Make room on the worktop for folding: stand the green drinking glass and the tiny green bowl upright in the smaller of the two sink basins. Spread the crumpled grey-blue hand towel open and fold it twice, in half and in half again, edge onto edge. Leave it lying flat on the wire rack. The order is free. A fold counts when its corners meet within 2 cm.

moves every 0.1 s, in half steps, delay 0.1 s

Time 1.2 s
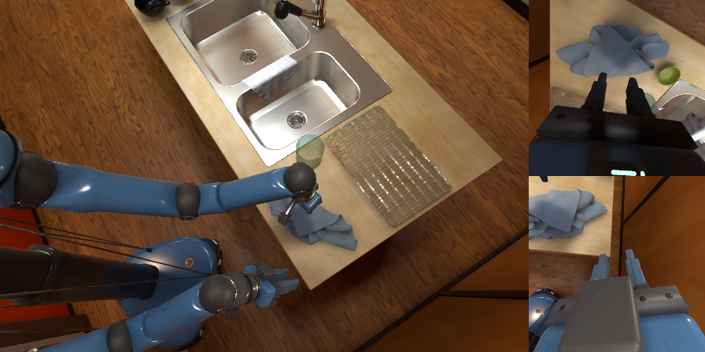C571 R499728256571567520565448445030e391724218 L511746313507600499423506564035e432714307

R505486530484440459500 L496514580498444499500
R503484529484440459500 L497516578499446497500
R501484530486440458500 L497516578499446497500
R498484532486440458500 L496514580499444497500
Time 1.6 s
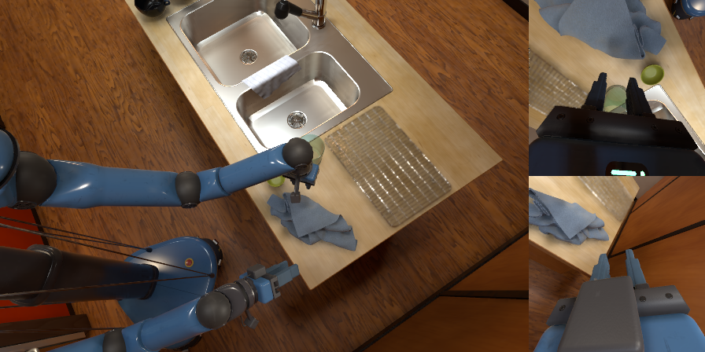C571 R500724263574548548561423483030e387728212 L510749331508600500403508525035e431714315

R496486531485438457500 L496514582499444497500
R496486531485438457500 L496516580500446496500
R495486530484438459500 L496516580499446497500
R493486529484438459500 L494514580499446497500
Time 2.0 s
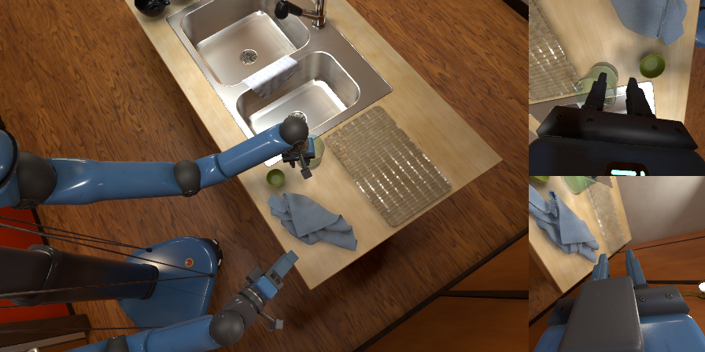C571 R500722270560535572537408514030e389727210 L510753347509600502401509487035e430713321

R495490519489456468500 L496510559499460497500
R497496507495480485500 L499504523
R497498501 L499498502500496500500
L497498497
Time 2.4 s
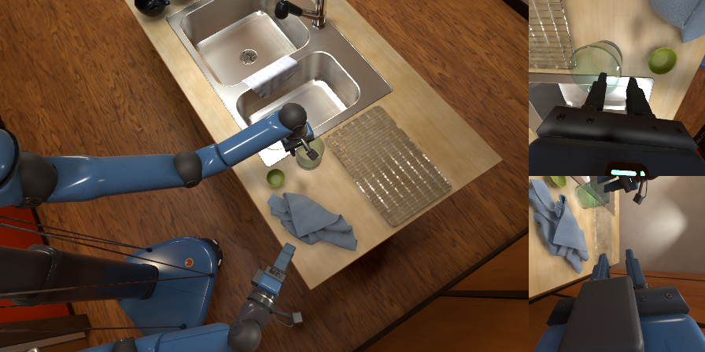C571 R499720273546531583515405527030e396722208 L509755357509600503407510464035e430710327

hold
hold
L499520502499502502500
L497542501498500506500
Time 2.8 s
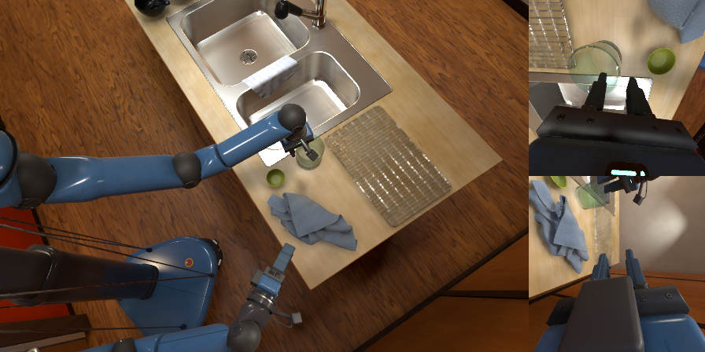C571 R499720273546531583515405527030e396722209 L509756357509600503407509464035e430710327

L495550502496500509500
L495548502496500509500
L496546500497500507500
L496544500498500506500
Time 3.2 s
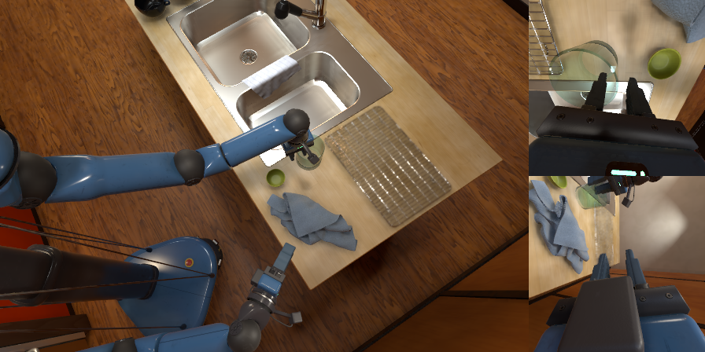C571 R499720273546531583515405527030e396722209 L508768357502600501407502464035e432707328

L497526501499500504500
hold
hold
L498500499500500500465
hold
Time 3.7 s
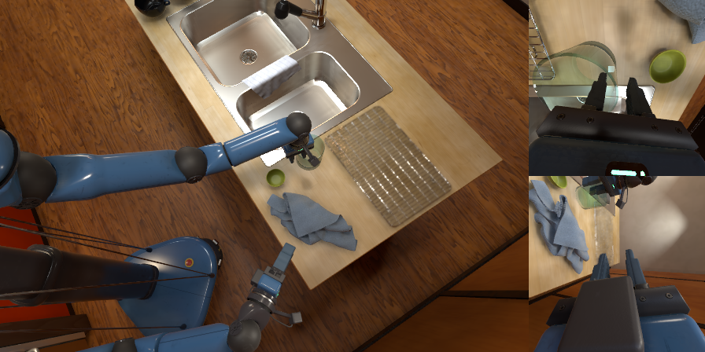C571 R499720273546531583515405527030e396722209 L508771357500600500407500464035e434706328

hold
hold
hold
hold
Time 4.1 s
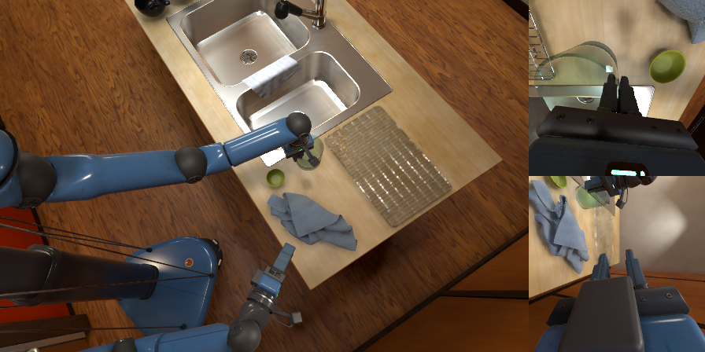C571 R499720273546531583515405527030e396722209 L508771358500600500407500464008e433706328

hold
hold
hold
L498488499
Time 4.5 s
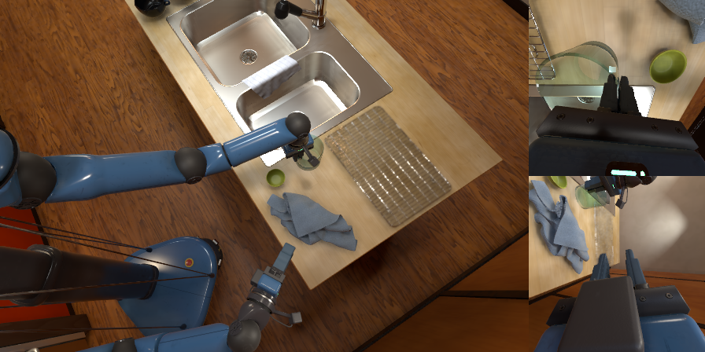C571 R499720273546531583515405527030e396722209 L508771357501600500407501464008e433706328

L498474499
L502458501
L498450506501498498500
L484456524501494498500
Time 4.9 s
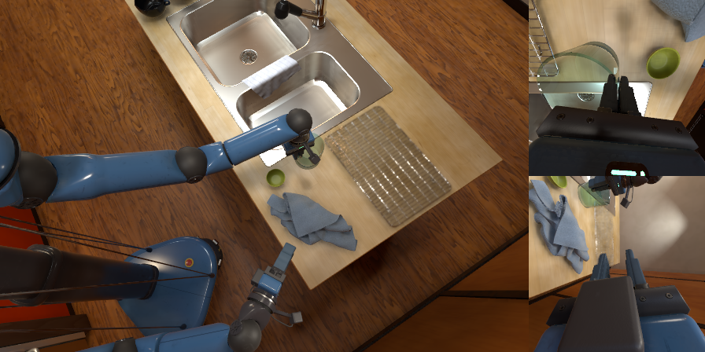C571 R499720273546531583515405527030e396722209 L508764358500600500407500463008e433706328

L472470545501490498500
L466484560500488500500
L464494565500486500500
L464498565501486498500
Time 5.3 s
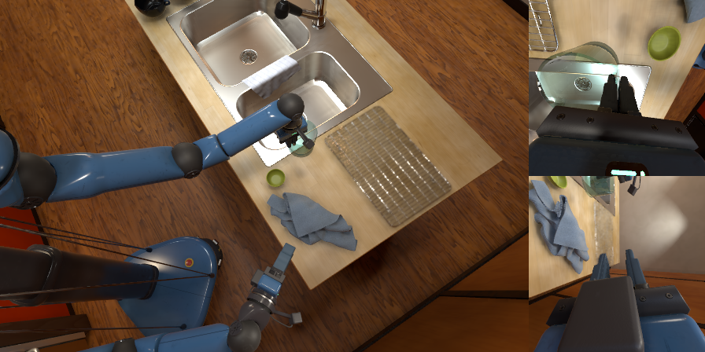C571 R499720273546531583515405527030e396722209 L501760370499600499411499455008e430707334

L462498564501486498500
L462496563500486500500
L462496563502486501500
L462496564503486499500
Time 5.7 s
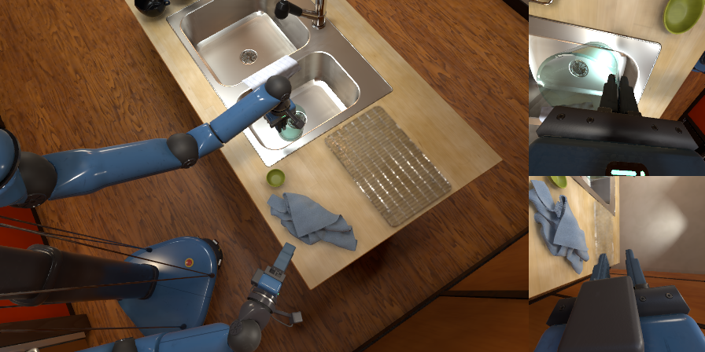C571 R499720273546531583515405527030e396722209 L493760384499600499416499446007e426707341

L461496566501486498500
L462498564501486498500
L462498564503486499500
L462496564503486499500
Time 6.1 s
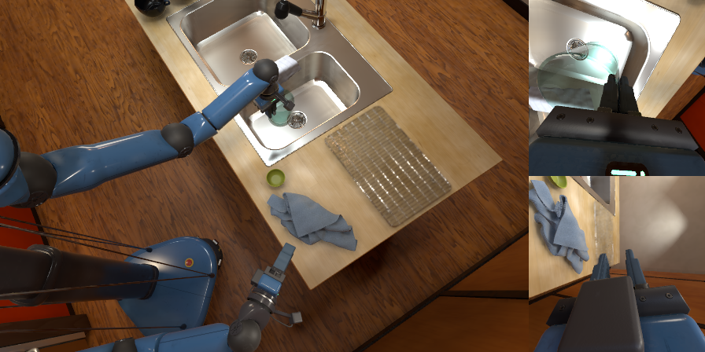C571 R499720273546531583515405527030e396722209 L484761399500600500423500437007e422705348

L462496564501486498500
L462496563500486500500
L466496560500488500500
L479494537503492499500
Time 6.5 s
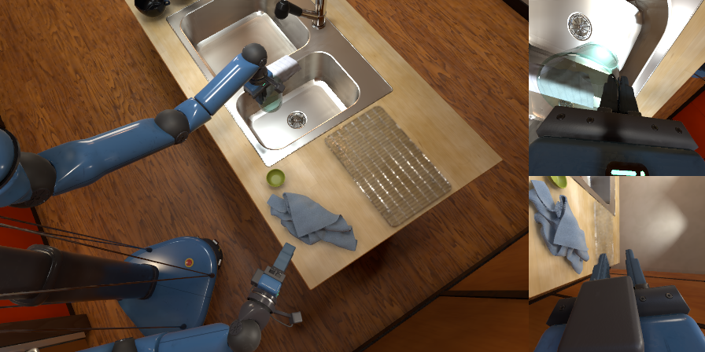C571 R499720273546531583515405527030e396722209 L476761414500600499430499429007e420699357

L494496510
L499498497
hold
R499500497
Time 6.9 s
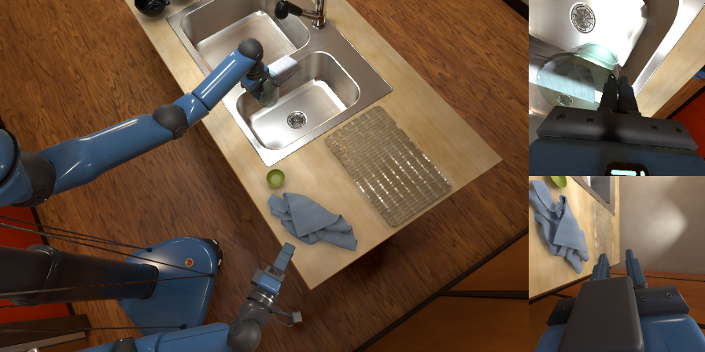C571 R499720273546531583515405527030e396722209 L475761415500600500431500428007e420699357

R498504499 L500502500
R498514499e500516500 L500512500e500514500
R498526499e500530500 L500522500e500530500
R498534499e500538500 L500532500e500540500
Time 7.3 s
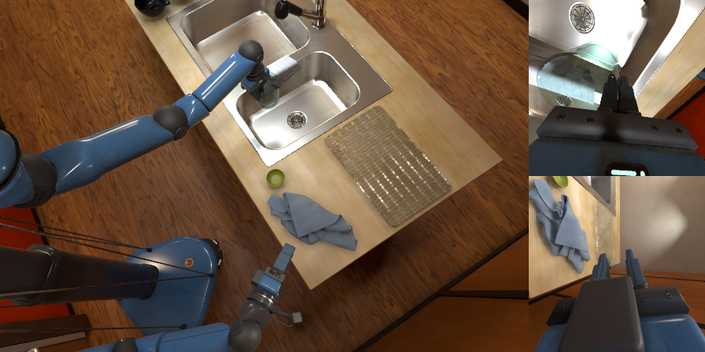C571 R499724273546531583515405527030e396725208 L475764415500600500431500428007e420702358

R500542500e498540499 L500540500e500540500
R501548498e498542499 L500544500e500540500
R499546497e498542499 L500542500e500540500
R498540499e498540499 L498536499e500540500
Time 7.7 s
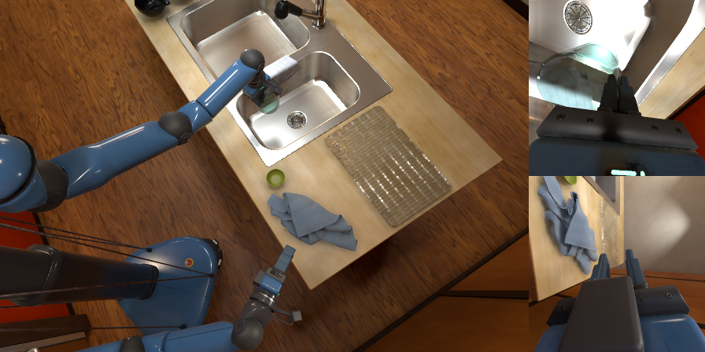C571 R499733273546531583515405527030e396732208 L475773415500600500431500428007e420708358

R498534499e500538500 L498532499e498540499
R498534499e500538500 L500534500e500540500
R499534497e500540500 L500534500e500540500
R498538499e500540500 L501534498e500540500
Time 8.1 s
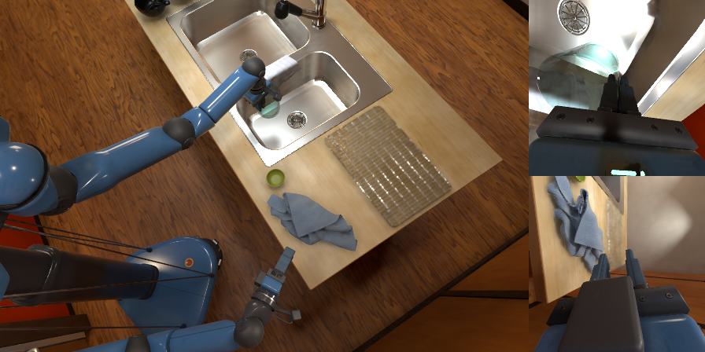C571 R499743273546531583515405527030e396743208 L475783415500600500431500428007e420719358

R498536499e500538500 L500532500e498540499
R498538499e500538500 L498534499e500540500
R499536497e500538500 L498534499e500540500
R498534499e500538500 L500532500e500540500
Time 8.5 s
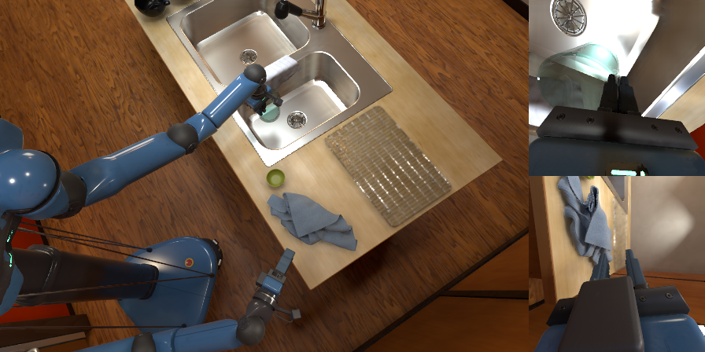C571 R499751273546531583515405527030e396752208 L475792415500600500431500428007e420728358

R498534499e500540500 L500532500e500540500
R500538500e500540500 L500536500e500540500
R501538498e500540500 L500536500e500540500
R498538499e500540500 L500536500e500542500
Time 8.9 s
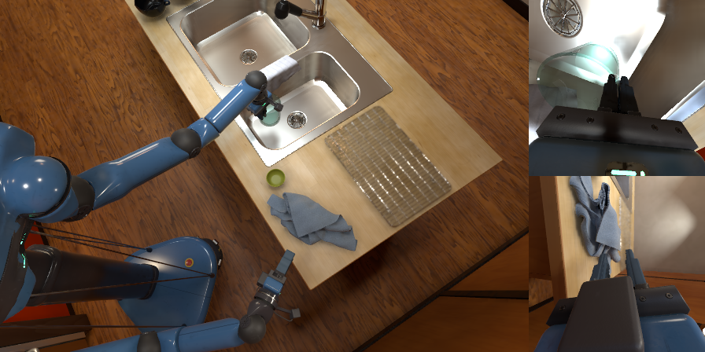C571 R499760273546531583515405527030e396760208 L475801415500600500431500428007e420736358

R498538499e500540500 L498534499e498542499
R498536499e500538500 L498534499e498540499
R499532497e500538500 L500530500e500538500
R499526497e502538501 L500522500e500540500
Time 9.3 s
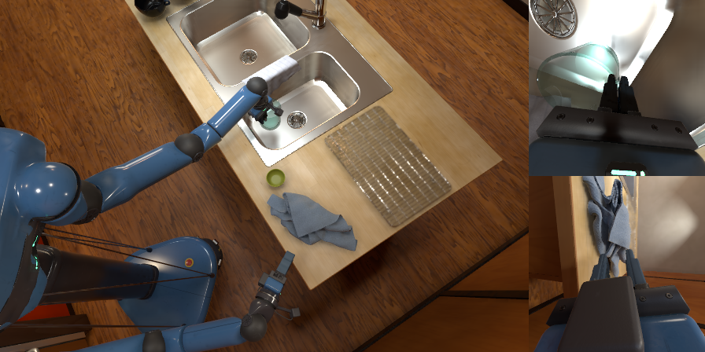C571 R499768273546531583515405527030e396769208 L475809415500600500431500428007e420745358

R500516500e502528501 L500512500e498532499
hold
hold
hold
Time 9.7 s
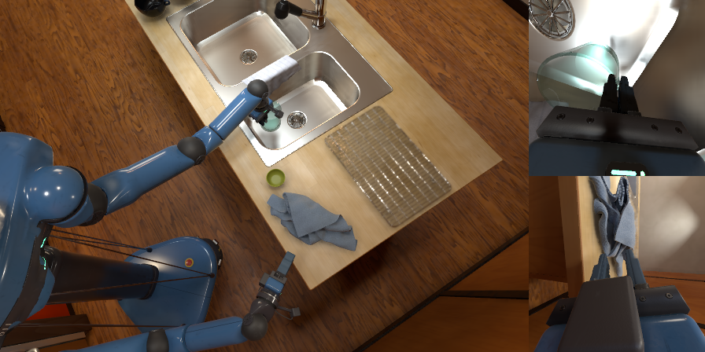C571 R499770273546531583515405527030e396773209 L475811415500600500431500428007e420749358

hold
hold
L501504498
L500508500
